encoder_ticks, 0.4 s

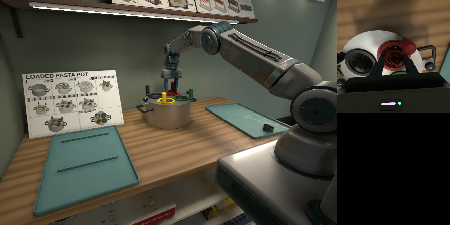R joints -14 61 -21 47 19 75 -2, 751 72 1037, 0 0 -100, 0 -100 0, 49. Torso joints 615. Base. Camera -141 531 1308, 83 -42 -38, -44 -90 2
1889,2743,1805,2580,2269,2897,2027,49,615,0,0,2048

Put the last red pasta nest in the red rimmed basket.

1889,2745,1806,2584,2269,2891,2027,40,615,0,0,2048
